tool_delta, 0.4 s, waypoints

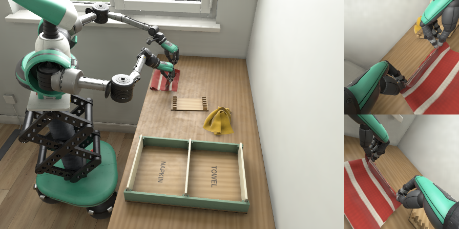R -18 902 1343, 15 99 5, 94 -16 31, 0, tips 18 44 124, 24 53 126, 8 51 126, -13 47 122, -28 49 109. L 7 904 1513, 13 99 -6, -89 15 42, 0, tips 13 -42 124, 22 -49 125, 6 -53 127, -13 -47 121, -28 -49 109. Base. Camera 975, 0 66 75, 100 0 0

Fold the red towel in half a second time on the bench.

R508487479497500500500t502538476i495473486m498488493r500500500l501501501 L507514479503500500500t508459476i496524487m499516491l500499500 B500500500
